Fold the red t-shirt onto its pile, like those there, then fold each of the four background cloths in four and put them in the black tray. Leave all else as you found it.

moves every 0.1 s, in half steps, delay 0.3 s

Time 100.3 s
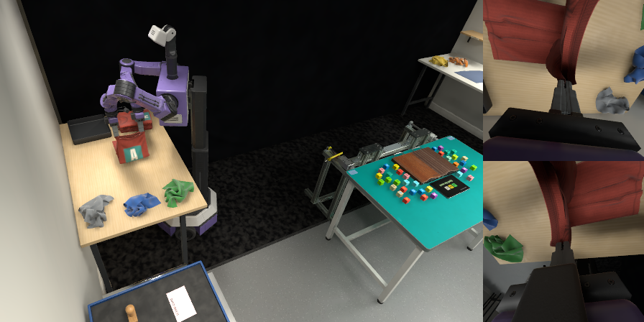C541 R371808650506599485458516589003e334743738 L335804637509599485541483410002e378702593

R508506492 L511506485 B500500493
R506506492500496500500 L509506488500496500500 B500500495
R506506492 L506506490 B500500496
L506506492500496500500
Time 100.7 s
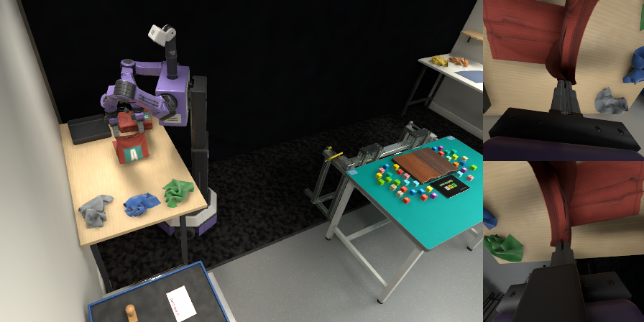C541 R372808650507599485458516589003e335745738 L336804636509599486542483411002e378703591

R504504496500498500500 L504506492
R502504496 L504506494
hold
R502506498 L502506498
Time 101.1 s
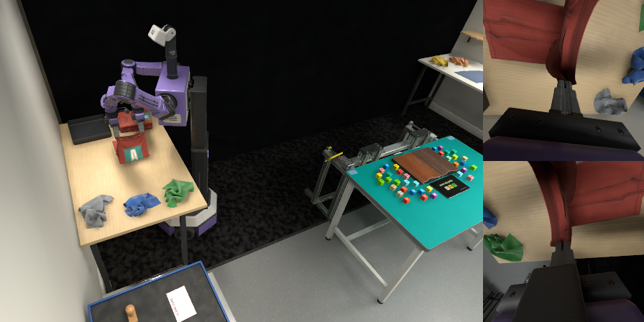C541 R372808649507599485457516589003e336745737 L336804635509599486543483411002e379703590

hold
L500504500500498500500
hold
hold
L500506500
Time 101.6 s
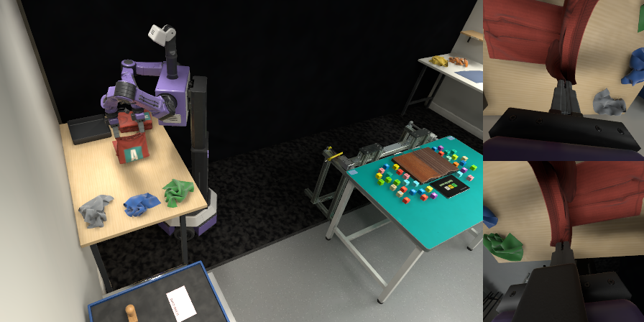C541 R372808649507599486456516589003e336744736 L337804635509599486543483411002e379703590

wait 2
R500502500 L500502500
hold
R500506504 L498504504
R498514510 L496512510498498500500
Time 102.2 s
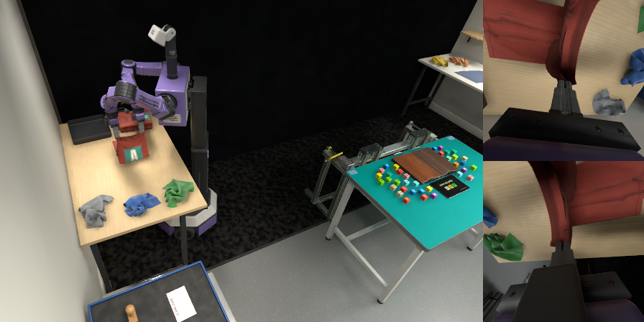C541 R372808649507599486456516588003e336744736 L337804635510599486544483412002e379703590

R491522520498502498500 L491520518
R485530527496504498500 L485528527496498498500
R480536535494504496500 L480536535494496498500
R480542539494504496500 L480544539494496498500
